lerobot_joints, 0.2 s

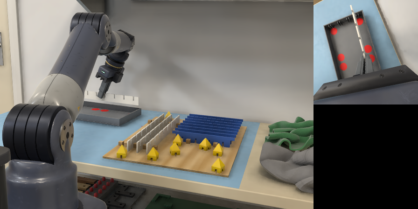R joints -9 64 29 24 81 -78, 711 199 872, 5 42 -91, 99 -10 0, 3. Torso joints 382. Base. Camera -534 -448 1171, 92 31 -23, 33 -94 2
{"j1.pos": -9.3, "j2.pos": 63.9, "j3.pos": 29.2, "j4.pos": 24.3, "j5.pos": 80.6, "j6.pos": -77.5, "grip.pos": 3, "t1.pos": 382.0, "forward.pos": 0.0, "left.pos": 0.0, "turn_left.pos": 0.0}

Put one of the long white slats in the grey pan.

{"j1.pos": -9.7, "j2.pos": 66.3, "j3.pos": 25.7, "j4.pos": 24.4, "j5.pos": 81.6, "j6.pos": -77.8, "grip.pos": 0, "t1.pos": 382.0, "forward.pos": -0.2, "left.pos": 0.1, "turn_left.pos": 0.0}
